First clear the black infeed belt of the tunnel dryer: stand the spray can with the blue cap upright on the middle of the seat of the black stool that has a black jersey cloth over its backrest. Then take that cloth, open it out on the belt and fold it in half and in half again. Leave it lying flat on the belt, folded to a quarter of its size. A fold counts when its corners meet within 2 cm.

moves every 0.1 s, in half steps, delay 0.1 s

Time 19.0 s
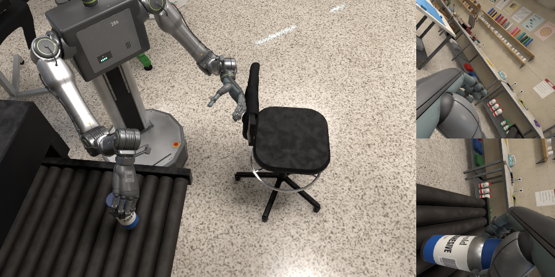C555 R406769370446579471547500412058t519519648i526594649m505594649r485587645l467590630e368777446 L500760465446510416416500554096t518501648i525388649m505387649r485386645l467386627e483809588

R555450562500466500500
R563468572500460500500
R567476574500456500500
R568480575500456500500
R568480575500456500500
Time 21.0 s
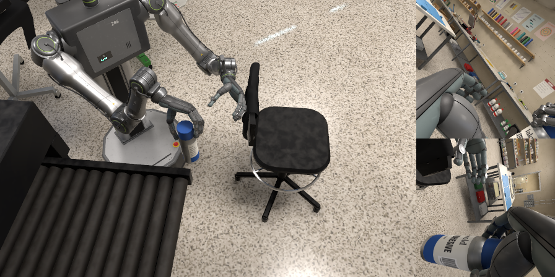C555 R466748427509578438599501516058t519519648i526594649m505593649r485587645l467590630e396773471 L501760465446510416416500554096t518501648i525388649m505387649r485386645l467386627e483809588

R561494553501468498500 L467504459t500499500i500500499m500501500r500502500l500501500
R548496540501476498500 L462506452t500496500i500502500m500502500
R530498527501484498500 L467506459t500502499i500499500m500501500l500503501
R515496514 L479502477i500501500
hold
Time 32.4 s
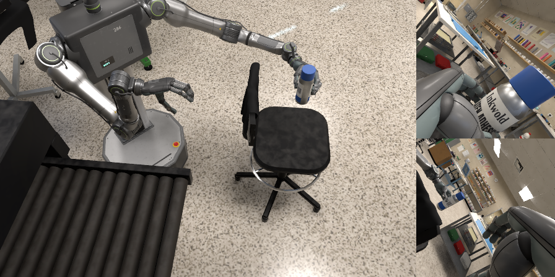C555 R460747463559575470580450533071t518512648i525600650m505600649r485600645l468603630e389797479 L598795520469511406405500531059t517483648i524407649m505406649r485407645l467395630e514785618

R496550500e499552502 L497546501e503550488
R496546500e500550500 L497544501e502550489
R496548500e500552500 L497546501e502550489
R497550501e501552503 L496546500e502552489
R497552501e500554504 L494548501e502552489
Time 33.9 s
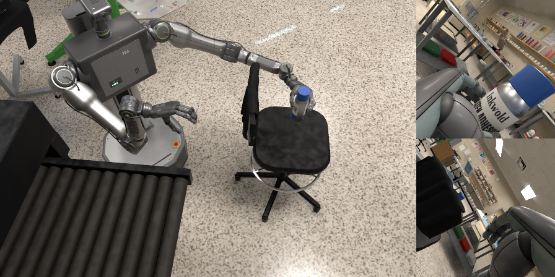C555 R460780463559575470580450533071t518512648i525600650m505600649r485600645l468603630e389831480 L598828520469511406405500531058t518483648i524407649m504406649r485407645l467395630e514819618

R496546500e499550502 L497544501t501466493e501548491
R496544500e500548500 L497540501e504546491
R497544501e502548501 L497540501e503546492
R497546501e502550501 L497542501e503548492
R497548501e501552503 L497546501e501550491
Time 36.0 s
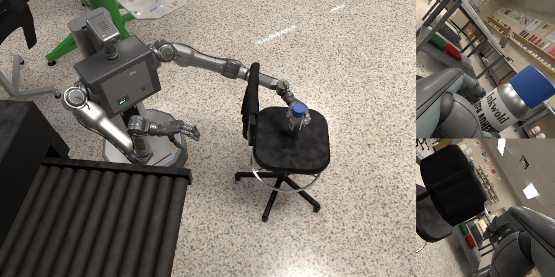C555 R460812463559575470580450533071t518512648i525600650m505600649r485600645l468603630e389862478 L598860520469511406405500531058t518483648i524407649m504406649r485407645l467395630e514851618

L491510499
L493508500
L494508498
L494508498
L492508497
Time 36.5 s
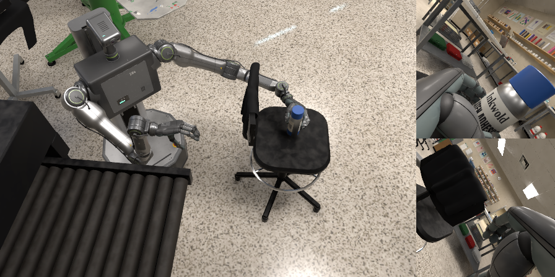C555 R460812463559575470580450533071t518512648i525600650m505600649r485600645l468603630e389862478 L596863520469511406405500531058t518483648i524407649m504406649r485407645l467395630e513853618

L491508499
L493510500
L493510500
L496508500
L496508500
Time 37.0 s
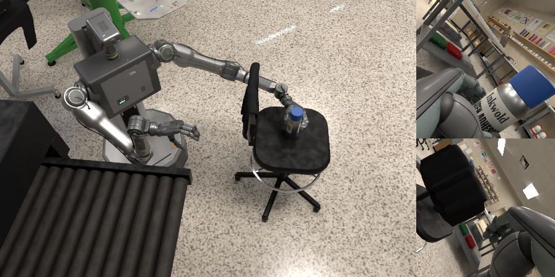C555 R460812463559575470580450533071t518512648i525600650m505600649r485600645l468603630e389862478 L596866520469511406405500531058t518483648i524407649m504406649r485407645l467395630e512854617

L496508500
L496510500
L496510500
L497508501
L497512501
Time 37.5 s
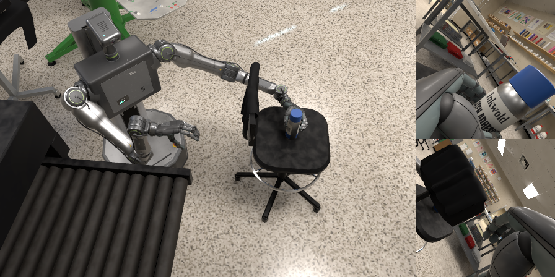C555 R460812463559575470580450533071t518512648i525600650m505600649r485600645l468603630e389862478 L595869519469511406405500531058t518483648i524407649m504406649r485407645l467395630e512855616

L497494501
hold
hold
hold
hold
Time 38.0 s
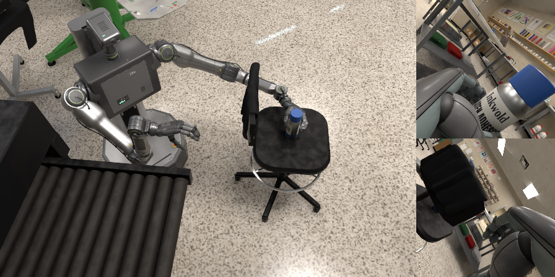C555 R460812463559575470580450533071t518512648i525600650m505600649r485600645l468603630e389862478 L595869519469511406405500531058t518483648i524407649m505406649r485407645l467395630e512855616

hold
L497496501t500479497i500512499m500506499r500503500
Lt500496500i500502500m500501500r500501500
Lt500501500i500499500m500499500r500499500
Ll500499500
Li500499500m500499500r500499500l500498499
Lt501500500i500499500m500499500r500499500
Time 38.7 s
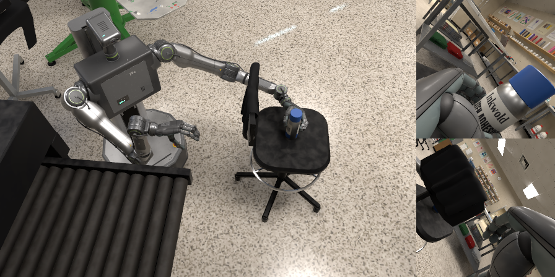C555 R460812463559575470580450533071t518512648i525600650m505600649r485600645l468603630e389862478 L595869520469511406405500531062t518485648i524405649m504405650r485406645l467394630e512855616

Lt500504500i500496500m500496500r500496500l500495498
Lt500508500i500492500m500493500r500493500l499490497
Lt500509500i500490500m500491500r500490500l499489496
Lt500509500i500490500m500490500r500490500l500491496
Lt500508500i500492500m500491500r500491500l499491496
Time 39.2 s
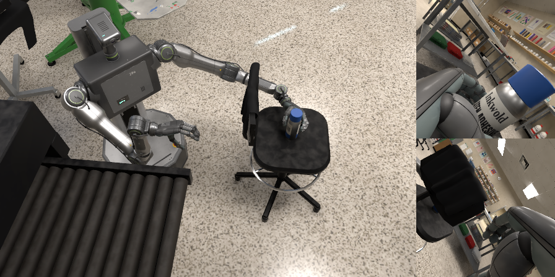C555 R460812463559575470580450533071t518512648i525600650m505600649r485600645l468603630e389862478 L595869519469511406405500531077t518492648i524397649m504397650r485398645l467388628e512855616

Lt500505500i500496500m500495500l499494497
Lt500502500
Ll500501500
hold
Ll500502501
Ll501504502
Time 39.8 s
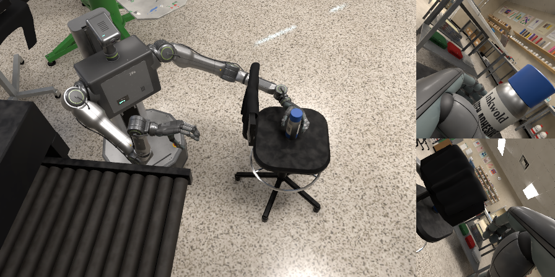C555 R460812463559575470580450533071t518512648i525600650m505600649r485600645l468603630e389862478 L595869520469511406405500531092t518500648i525389649m504389650r485389645l467381624e512855616

hold
Ll500503502
Ll500502501
R497496501 Ll500501500
R497492501 L497492501
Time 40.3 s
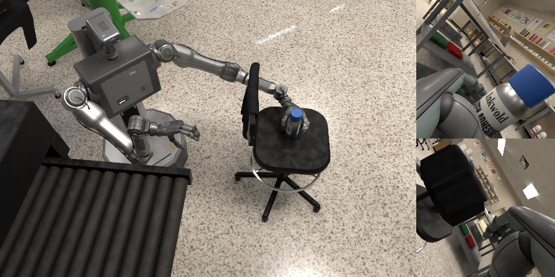C555 R460812463559575470580450533071t518512648i525600650m505600649r485600645l468603630e389862478 L595869520469511406405500531092t518499648i525389649m504389650r485389645l467385626e512855616

R497486501e499488502 L497484501l500502501e501488491
R497478501e501482503 L497476501l500503502e501478491
R497470501e500472504 L496468500l500504502e501470491
R497464501e500466504 L496462500l499500500e501464491
R497456501e501458503 L497454501l500499499e501456491
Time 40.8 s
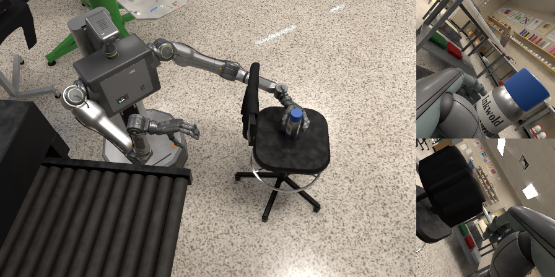C555 R460809463559575470580450533071t518512648i525600650m505600649r485600645l468603630e389859478 L595866520469511406405500531092t518499648i525389649m504389650r485389645l467389628e512852616

R497448501e500452500 L497446501l500498499e503450492
R496442500e502446497 L497438501l501500500e502448494
R496434500e504440491 L497432501l500499500e502444497
R497436501e503440492 L497434501e503444495
R497442501e501446498 L497440501e503446492
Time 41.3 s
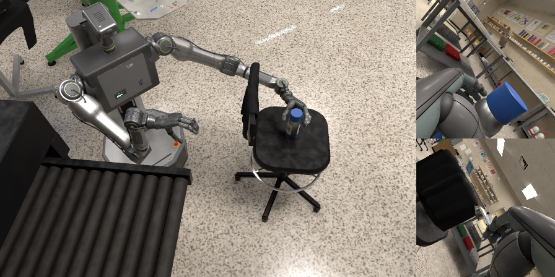C555 R460797463559575470580450533071t518512648i525600650m505600649r485600645l468603630e390848477 L595855519469511406405500531092t518499648i525389649m504389650r485389645l467387627e512842617

R497446501e502448501 L497444501e501448491
R497446501e501450503 L497446501e501448491
R497446501e501448503 L497444501e501448491
R497446501e501448503 L497444501e501448491
R497448501e501450503 L497446501e502448489
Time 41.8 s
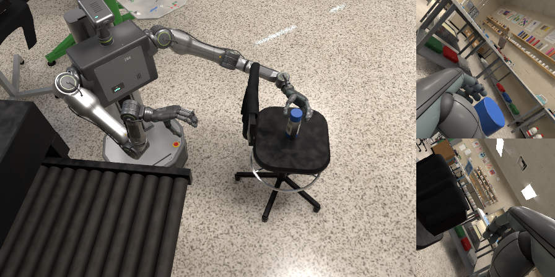C555 R460786463559575470580450533071t518512648i525600650m505600649r485600645l468603630e390836477 L595844519469511406405500531092t518499648i525389649m504389650r485389645l467387627e512830617

R497446501e501450503 L497444501e501448491
R497448501e501450503 L497446501e502448489
R497446501e500448500 L497444501e501448491
R496448500e500450500 L497446501e501450491
R496448500e500450500 L496446500e501450491
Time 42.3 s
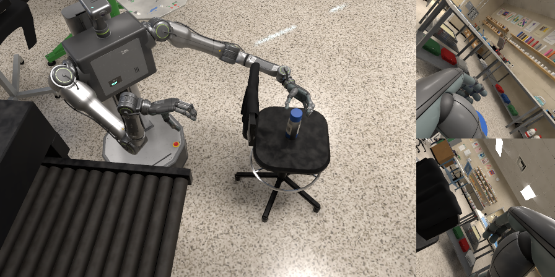C555 R460775463559575470580450533071t518512648i525600650m505600649r485600645l468603630e390825477 L595833520469511406405500531092t518499648i525389649m504389650r485389645l467387627e512819617

R497448501e501452503 L496446500e501450491
R497448501e501452503 L497446501e502450489
R497450501e501452503 L497448501e502450489
R497450501e501452503 L497448501e502450489
R497450501e501452503 L497448501e502450489
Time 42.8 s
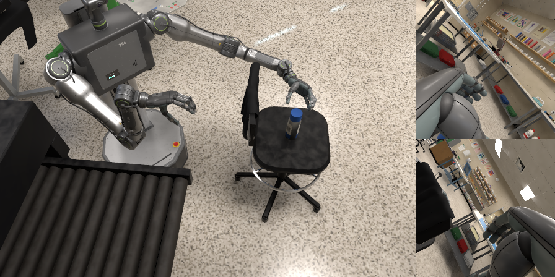C555 R460763463559575470580450533071t518512648i525600650m505600649r485600645l468603630e390814477 L595820519469511406405500531092t518499648i525389649m504389650r485389645l467387627e512808617

R497448501e501452503 L497446501e502450489
R496448500e501452503 L497446501e502450489
R496446500e500448500 L496444500e501448491
R494446501e501450503 L496446500e501448491
R496446502e502448501 L494444501e501448491
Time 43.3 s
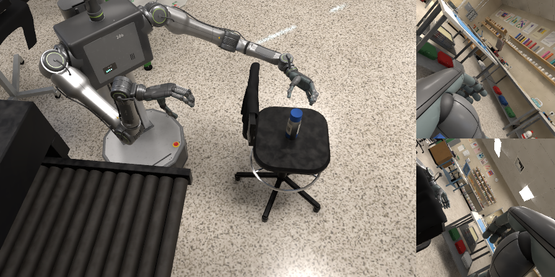C555 R460752463559575470580450533071t518512648i525600650m505600649r485600645l468603630e390803477 L595809519469511406405500531092t518499648i525389649m504389650r485389645l467387627e512797617

R497448501e501450503 L496446502e502448489
R497446501e501450503 L497444501e502448489
R497446501e502448501 L497444501e502448489
R496448500e501452503 L496446500e502450489
R496450500e501452503 L497448501e502450489
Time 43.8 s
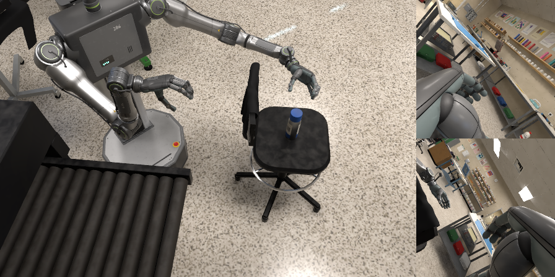C555 R460742463559575470580450533071t518512648i525600650m505600649r485600645l468603630e390791477 L595799519469511406405500531092t518499648i525389649m504389650r485389645l467387627e512785617

R496450500e501452503 L497448501e502450489
R497448501e502450501 L497446501e502448489
R497448501e501450503 L496446500e502450489
R496448502e501450503 L494446501e502448489
R496448502e500450504 L494446501e502448489
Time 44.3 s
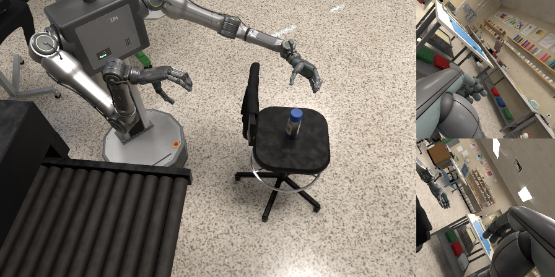C555 R460730463559575470580450533071t518512648i525600650m505600649r485600645l468603630e390781477 L595787519469511406405500531092t518499648i525389649m504389650r485389645l467387627e512774617

R494446501e501448503 L496444502e502446489
R496446500e502448501 L497442501e503446488
R496448500e501450503 L497446501e503448488
R497452501e500454504 L496450500e501450487
R497458501e498460511 L496458500e501452484
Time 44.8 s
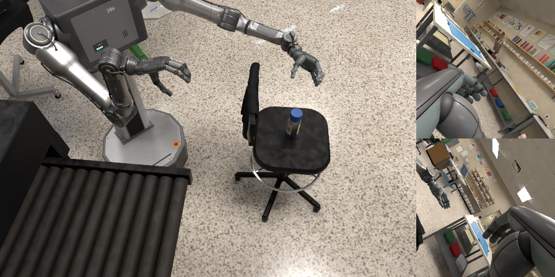C555 R460719463559575470580450533071t518512648i525600650m505600649r485600645l468603630e390769477 L595776519469511406405500531092t518499648i525389649m504389650r485389645l467387627e512763617

R497466501e498468511 L497466501e501460484
R496476500e498476506 L497474501e503472485
R496484500e501486503 L494482501e503484488
hold
R497494501
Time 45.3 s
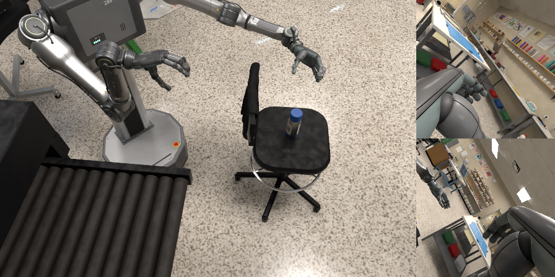C555 R460712463559575470580450533071t518512648i525600650m505600649r485600645l468603630e389763478 L595770519469511406405500531092t518499648i525389649m504389650r485389645l467387627e511756616

L497494501
hold
hold
hold
R496506495508502498500i500501500 L486494496507500497500i500499500l500501500
R496514488515504495500t500505500i500499500m500499500r500499500l500499500 L477492492514498497500t500495500i500501500m501501499r500502500l500502501
